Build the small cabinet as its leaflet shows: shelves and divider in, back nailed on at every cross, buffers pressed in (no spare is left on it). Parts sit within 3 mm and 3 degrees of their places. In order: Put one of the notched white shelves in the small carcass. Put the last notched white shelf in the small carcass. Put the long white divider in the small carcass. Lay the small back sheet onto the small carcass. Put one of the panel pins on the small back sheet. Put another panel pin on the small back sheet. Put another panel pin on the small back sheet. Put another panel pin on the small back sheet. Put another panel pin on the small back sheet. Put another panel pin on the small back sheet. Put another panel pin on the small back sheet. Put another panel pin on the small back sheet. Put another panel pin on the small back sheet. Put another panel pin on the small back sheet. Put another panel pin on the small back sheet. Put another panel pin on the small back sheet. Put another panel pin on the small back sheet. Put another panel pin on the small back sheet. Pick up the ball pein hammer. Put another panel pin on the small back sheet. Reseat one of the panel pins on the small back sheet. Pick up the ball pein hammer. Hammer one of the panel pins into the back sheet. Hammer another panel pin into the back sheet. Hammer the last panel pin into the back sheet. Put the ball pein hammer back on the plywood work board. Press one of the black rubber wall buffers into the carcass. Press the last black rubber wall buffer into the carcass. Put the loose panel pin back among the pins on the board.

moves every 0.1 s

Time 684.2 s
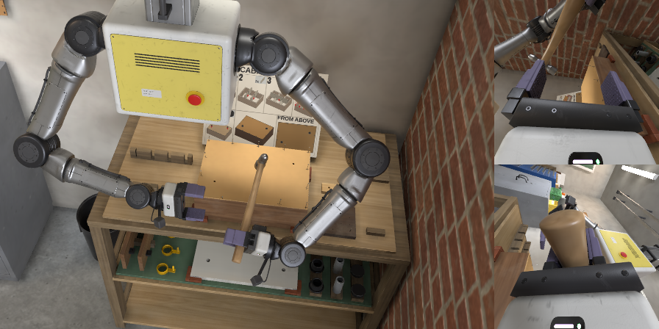C547 R499801460401489512506408462031e591750497 L484798490599501488499600500094e362777520

R498619489454498480500
R502563489478500488500
R506468489517500502500e512486497
R506397497542500513500
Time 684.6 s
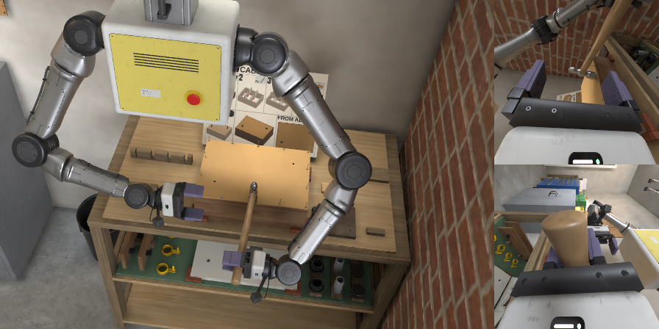C547 R499811456401497512500404472033e582760495 L483798490599501488499600500094e362777520

R501377516551504517500
R495404524543506514500
R495450517524504508500
R498485505
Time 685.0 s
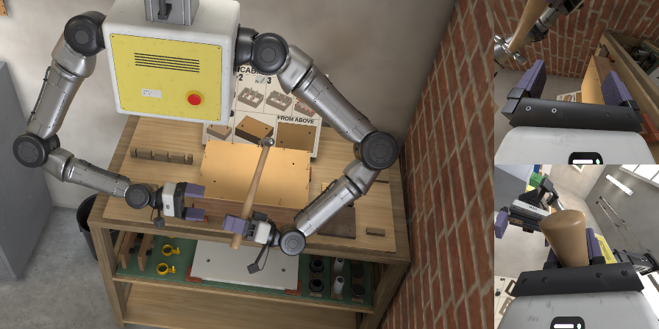C547 R499780463403477510510427432031e596744498 L484798490599501488499600500094e362777520

hold
hold
R500544495483497492500
R500590491462494485500
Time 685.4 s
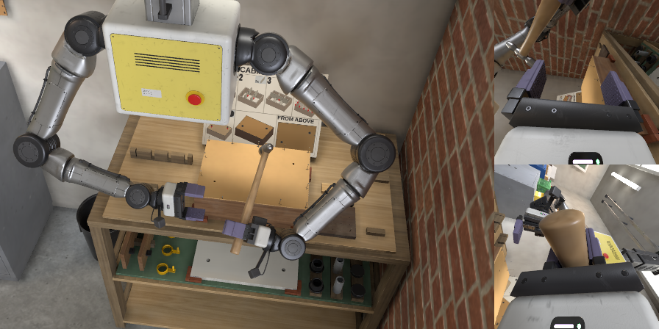C547 R499791461402483512508416447031e594746498 L484798490599501488499600500094e362777520

R500618489451495482500
R501615490455498481500
R505548490485500490500
R508451489523500504500e520478497
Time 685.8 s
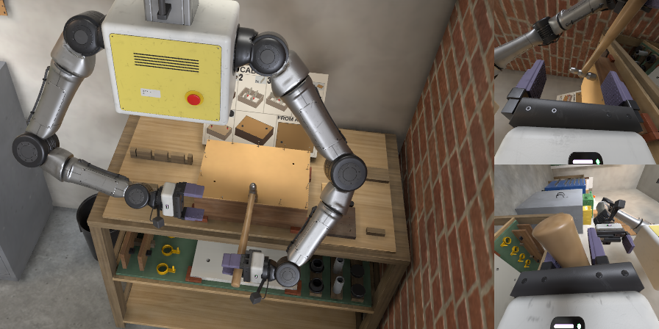C547 R499821457401502512496401484032e579762495 L483798490599501488499600500094e362777520

R507388501544501515500
R501375521550505518500
R496410525538506513500
R496457514519504507500
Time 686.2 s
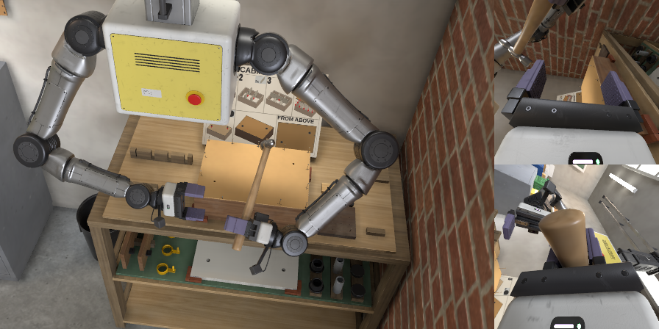C547 R500780463403478511510426434031e596744498 L484798490599501488499600500094e362777520

hold
R500498500
R500501500501499499500
R501533497488497494500
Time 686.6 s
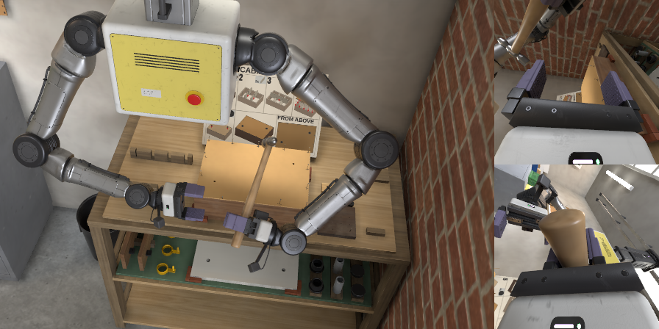C547 R500780463404476511512425435031e596744499 L484798490599501488499600500094e362777520

R501577492469494487500
R499610489456495483500
R498619488454497480500
R501574488474499486500
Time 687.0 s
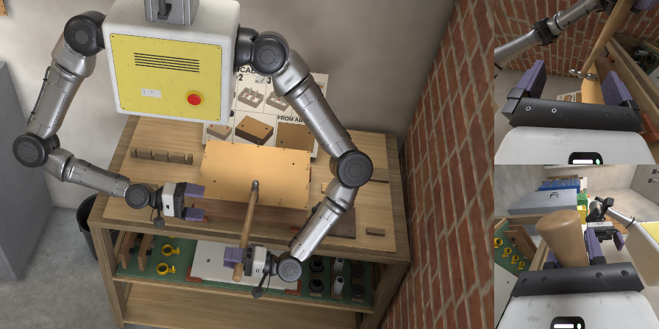C547 R499823459401503512496401489035e582760497 L483798490599501488499600500094e362777520

R505478486514500500500
R506404493536500513500e537462502
R501378514547504518500
R495399528542506516500
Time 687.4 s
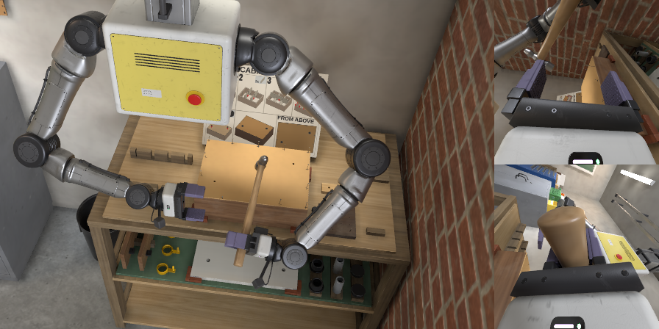C547 R500788460402482511508418443031e591750497 L484798490599501488499600500094e362777520

R495445521524504509500
hold
R500497500
R500499499
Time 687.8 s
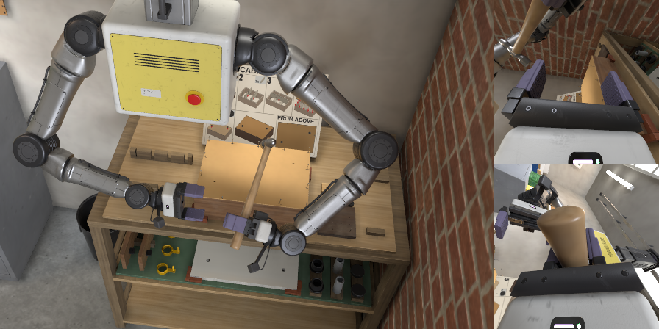C547 R499780463404475511512425435031e596745499 L483798490599501488499600500094e362777520

R500520498494499496500
R501563494475495489500
R499601490459494484500
R498616489453496481500
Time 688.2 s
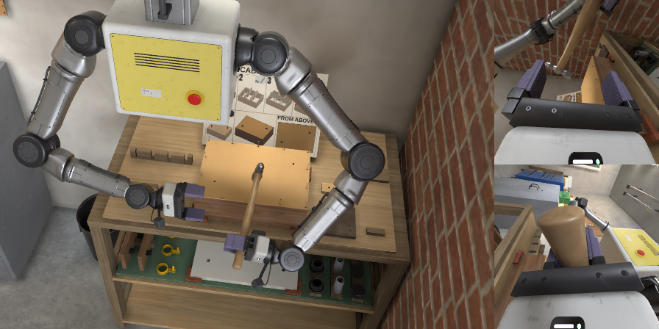C547 R500802461401489512506406466031e589754498 L484798490599501488499600500094e362777520

R499595489463499484500
R504507486502499496500
R507421489531500510500e532468498
R505379507547503517500
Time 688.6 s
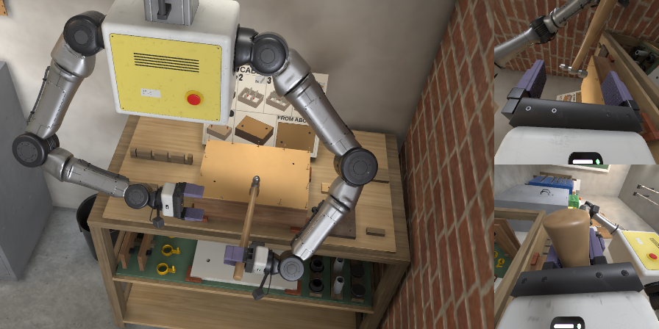C547 R500804457401492511504407464031e585757496 L483798490599501488499600500094e362777520

R498387526547506517500
R495430524531505511500
R497472511
hold
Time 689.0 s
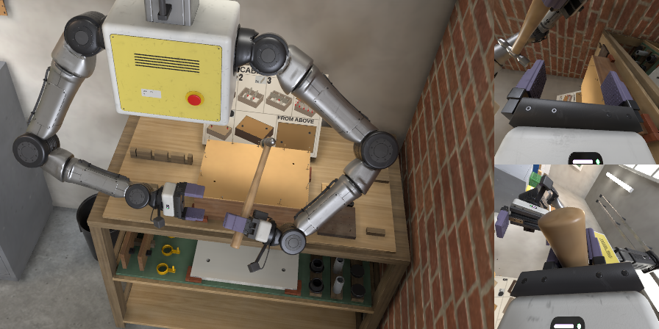C547 R499780464404476511512426434031e596745499 L483798490599501488499600500094e362777520

hold
R500545495483497492500
R501591490463494485500
R500618488451495482500
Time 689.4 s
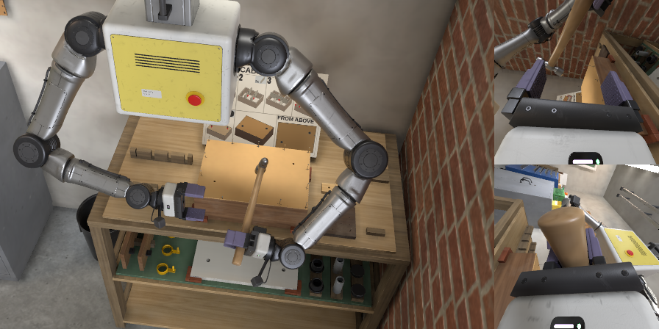C547 R500804461401490513506405468031e591752498 L484798490599501488499600500094e362777520

R500614488454497481500
R503545487486499490500
R507451487522500504500e519478497
R506390500543501515500
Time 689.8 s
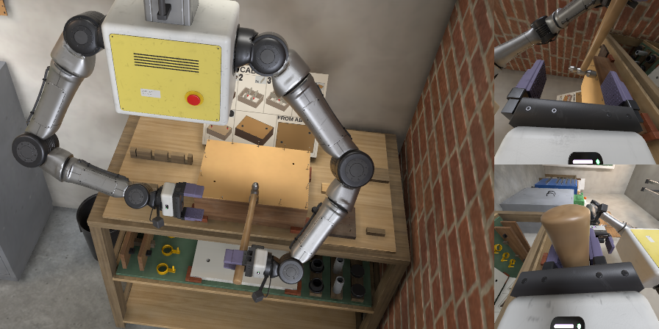C547 R501809456401495511501404471032e583759496 L483798490599501488499600500094e362777520

R499379522550505517500
R494414528539506513500
R496459515519504507500
R499491503
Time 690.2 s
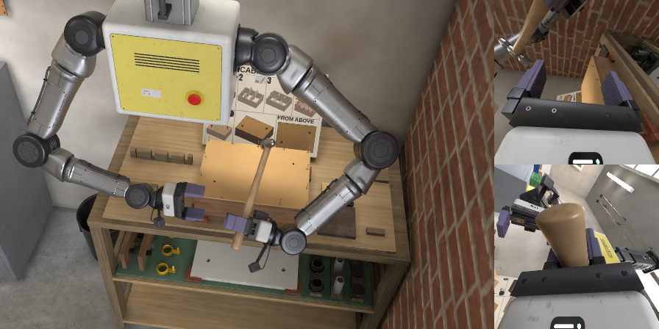C547 R500781464404476511511426434031e596745499 L483798490599501488499600500094e362777520

hold
R500501500
R500531498489497494500
R500575493469494487500
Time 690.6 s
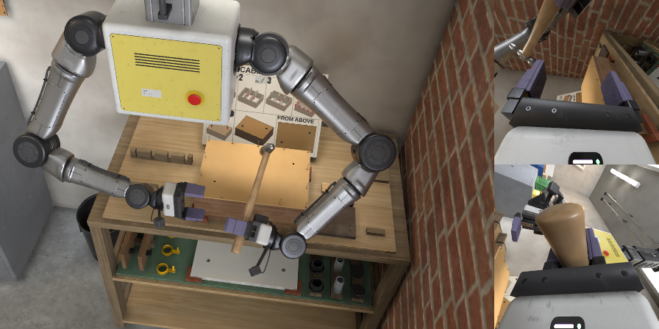C547 R500789463403480512510417446031e595747499 L484798490599501488499600500094e362777520

R499606489456494483500
R498613486455497481500
R500577484472499486500
R504485481511500499500
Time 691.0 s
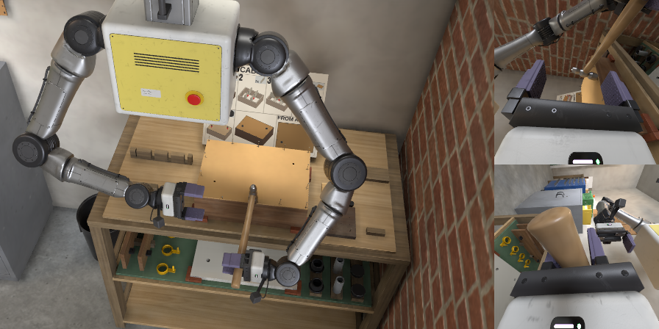C547 R499824458401504512494401488035e579763496 L483798490599501488499600500094e362777520

R507410489533500512500e535463500
R505384515543503516500
R499395538543506515500
R496435532528505510500
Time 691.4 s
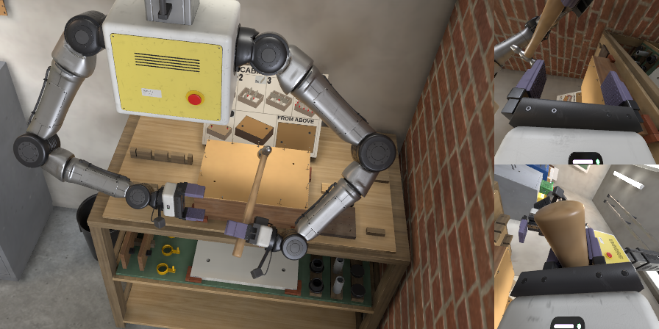C547 R500787463402481511509419441031e595747499 L484798490599501488499600500094e362777520

R498473514512502505500
R500495501
hold
R500506499500500498500
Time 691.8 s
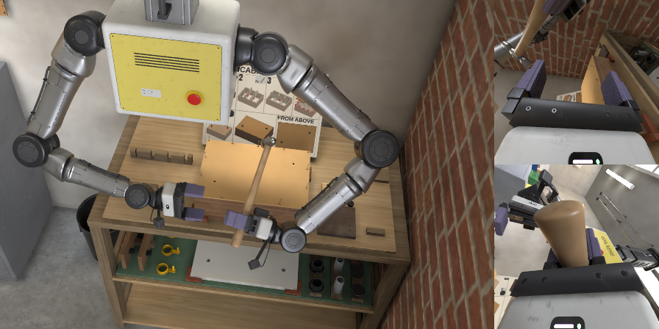C547 R500780466404475511512425435031e597744500 L483798490599501488499600500094e362777520

R501545493483497492500
R502588486464494485500
R500612483454494482500
R499614484456497481500
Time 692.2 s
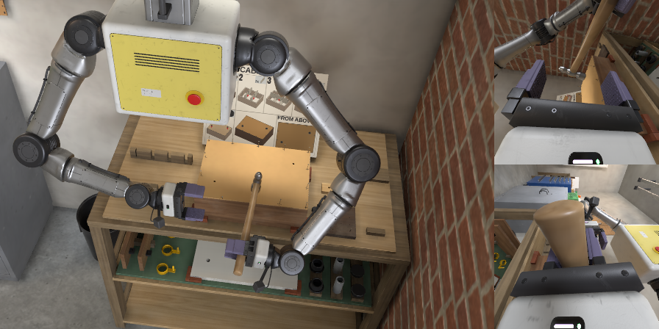C547 R500809462401494512503403477031e587756498 L484798490599501488499600500094e362777520

R501553483483499490500
R504459481520500504500e513483492
R506396495541501514500
R504383524546504516500
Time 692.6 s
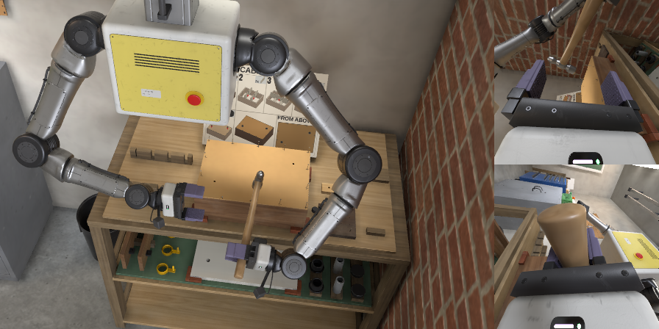C547 R501799457401488511506410458031e587755496 L484798489599501488499600500094e362777520

R500405540539506513500
R499446528523504508500
R499481509
hold
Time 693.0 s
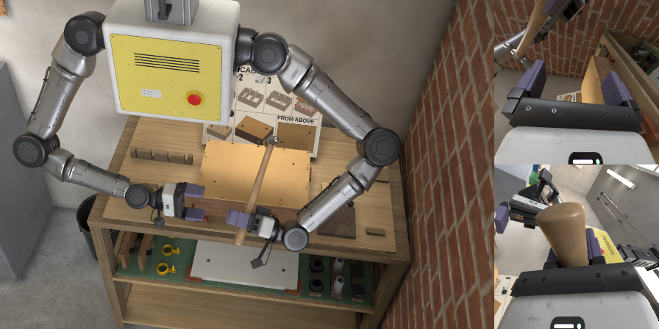C547 R501780466404475511512424436031e598743501 L483798490599501488499600500094e362777520

hold
R498546492483497492500
R496592482463494485500
R494616479452495483500
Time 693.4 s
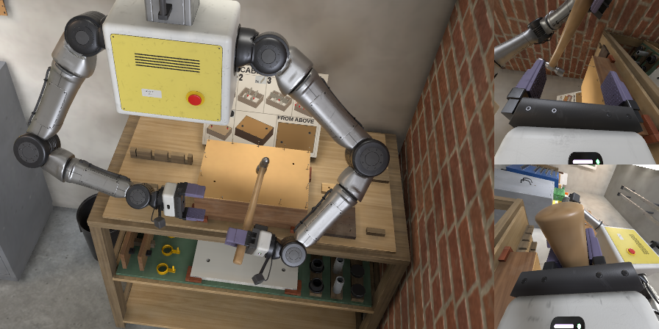C547 R500803462401490513506405469031e591751499 L484798490599501488499600500094e362777520

R495615481455497481500
R502553482483499489500e474522493
R507458481520499503500
R508396497541500514500
